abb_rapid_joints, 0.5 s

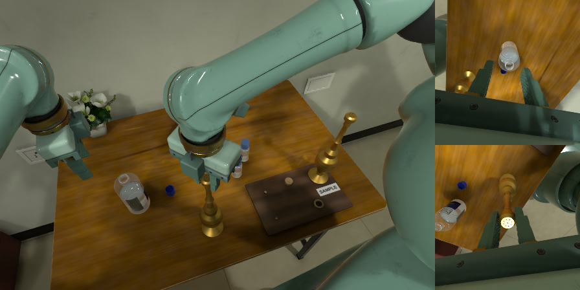R joints 145 -11 -111 89 156 -80 159, 407 115 251, 0 0 -100, -79 -61 0, 24. L joints 103 56 -67 98 148 -144 -170, 533 329 263, 0 0 -100, 100 3 0, 44. Torso joints 189. Camera 169 181 678, 57 -22 -79, -38 -92 -2
T_ROB_R: MoveAbsJ [145.2,-11.0,-110.8,89.1,155.5,-80.1,158.9], vmax, fine, tool0;
T_ROB_R: g_MoveTo 23.5;
T_ROB_L: MoveAbsJ [103.3,56.2,-67.3,97.7,148.3,-143.6,-170.3], vmax, fine, tool0;
T_ROB_L: g_MoveTo 44.0;
Set_torso [189.0];

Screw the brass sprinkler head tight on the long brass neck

T_ROB_R: MoveAbsJ [145.5,-11.1,-111.0,89.0,156.3,-80.3,160.0], vmax, fine, tool0;
T_ROB_R: g_MoveTo 37.5;
T_ROB_L: MoveAbsJ [103.4,56.2,-67.3,97.8,148.4,-143.6,-170.3], vmax, fine, tool0;
